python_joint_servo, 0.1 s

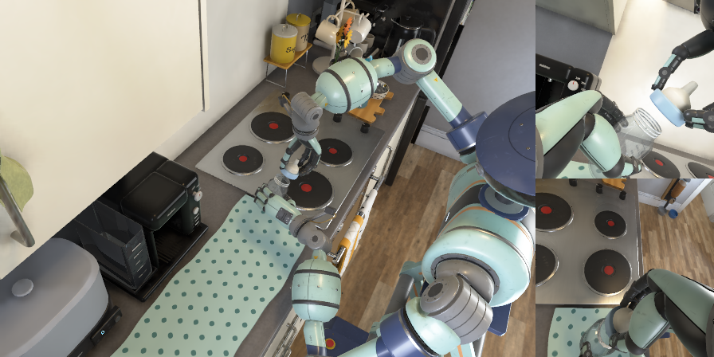R joints 123 15 -116 89 -59 85 4, 540 -44 1145, 28 38 -88, -44 -77 -47, 44, tips 16 18 124, 21 75 125, 4 78 126, -12 70 122. L joints 30 29 -52 122 -20 -51 110, 561 0 1062, 55 -72 -42, -82 -38 -42, 52, tips 16 -13 124, 21 -80 125, 4 -80 125, -13 -79 121. Torso joints 464. Camera 218 770 1985, 30 -63 -72, -86 -50 7
right.servo_j([2.151, 0.264, -2.033, 1.547, -1.035, 1.489, 0.063])
right.gripper.move(0.044)
right.move_thumb(0.016, 0.018, 0.124)
right.move_index(0.021, 0.075, 0.125)
right.move_middle(0.004, 0.078, 0.126)
right.move_ring(-0.012, 0.070, 0.122)
left.servo_j([0.516, 0.498, -0.905, 2.129, -0.356, -0.899, 1.926])
left.gripper.move(0.052)
left.move_thumb(0.016, -0.013, 0.124)
left.move_index(0.021, -0.080, 0.125)
left.move_middle(0.004, -0.080, 0.125)
left.move_ring(-0.013, -0.079, 0.121)
torso.move(0.464)

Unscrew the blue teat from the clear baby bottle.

right.servo_j([2.173, 0.274, -2.043, 1.514, -0.958, 1.527, 0.092])
right.gripper.move(0.028)
right.move_thumb(0.018, 0.049, 0.115)
right.move_index(0.020, 0.057, 0.121)
right.move_middle(0.005, 0.065, 0.122)
right.move_ring(-0.012, 0.068, 0.121)
left.servo_j([0.510, 0.508, -0.889, 2.132, -0.349, -0.903, 1.934])
left.gripper.move(0.037)
left.move_thumb(0.018, -0.059, 0.108)
left.move_index(0.020, -0.054, 0.120)
left.move_middle(0.004, -0.066, 0.122)
left.move_ring(-0.012, -0.072, 0.120)
